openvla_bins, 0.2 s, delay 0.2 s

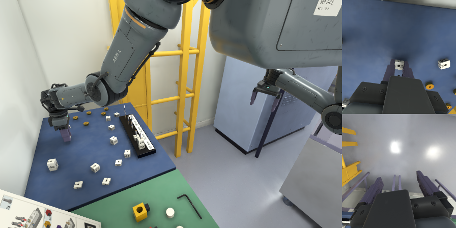R 479 -45 869, -3 87 50, 72 37 -59, 94. L -498 110 797, -3 86 50, -39 -47 79, 23. Base. Camera 538, 3 -87 -50

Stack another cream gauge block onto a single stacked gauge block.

128 128 128 128 128 128 255 163 119 124 128 126 126 0 128 128 128
